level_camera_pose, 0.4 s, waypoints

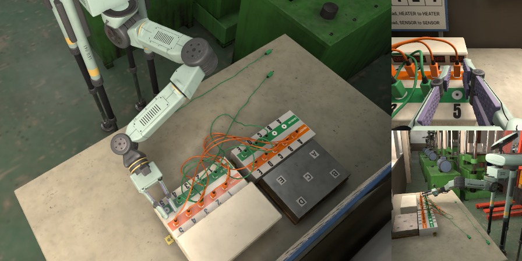R -72 915 274, 58 21 -78, -80 0 -60, 21. Base. Camera 1009, 1 86 52, 100 -1 0
R482729318558521422420500440021 B500500500

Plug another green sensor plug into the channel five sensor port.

R473720334554534423420492440021
